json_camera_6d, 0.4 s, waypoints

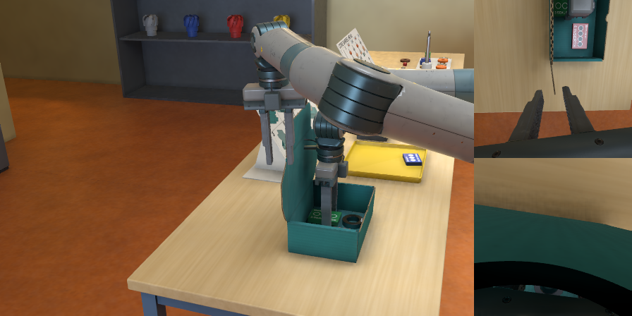R 246 155 1462, 5 92 38, 36 -37 85, 56. L 95 0 1207, 10 93 36, 97 -1 -25, 35. Base. Camera 1511, -5 -92 -38
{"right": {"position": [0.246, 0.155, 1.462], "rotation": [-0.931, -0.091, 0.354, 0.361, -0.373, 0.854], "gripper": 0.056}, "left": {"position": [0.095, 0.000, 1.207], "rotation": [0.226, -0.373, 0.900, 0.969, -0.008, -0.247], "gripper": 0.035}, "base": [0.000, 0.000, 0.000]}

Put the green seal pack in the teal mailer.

{"right": {"position": [0.246, 0.157, 1.463], "rotation": [-0.931, -0.092, 0.353, 0.361, -0.374, 0.854], "gripper": 0.048}, "left": {"position": [0.095, 0.000, 1.207], "rotation": [0.226, -0.372, 0.900, 0.969, -0.008, -0.246], "gripper": 0.035}, "base": [0.000, 0.000, 0.000]}
